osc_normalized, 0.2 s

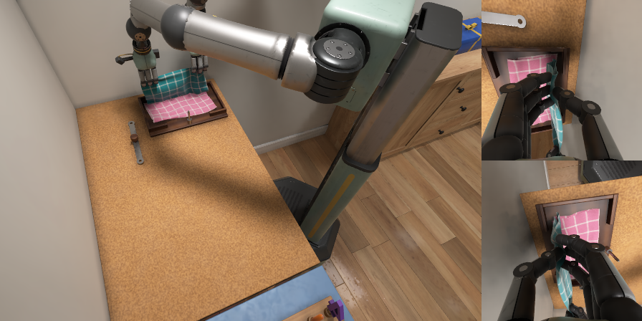R 594 -44 155, 1 -1 -100, -74 67 -1, 0, tips 0 -6 142, 23 0 144, 0 11 146, -23 -1 144. L 730 105 157, 18 -14 -97, 72 -66 23, 0, tips 0 -6 141, 23 -23 146, 0 -22 147, -23 -18 145. Base. Camera 40 794 903, 21 -55 -81, -89 -44 7

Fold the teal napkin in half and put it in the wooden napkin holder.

[-0.034, 0.025, -0.049, 0.000, 0.000, 0.000, 0.99, 0.000, 0.000, 0.000, 0.000, 0.000, 0.000, 0.000, 0.000, 0.000, 0.000, 0.000, 0.000, -0.033, 0.026, -0.047, 0.000, 0.000, 0.000, 1.00, 0.000, 0.000, 0.000, 0.000, 0.000, 0.000, 0.000, 0.000, 0.000, 0.000, 0.000, 0.000, 0.000, 0.000, 0.000]
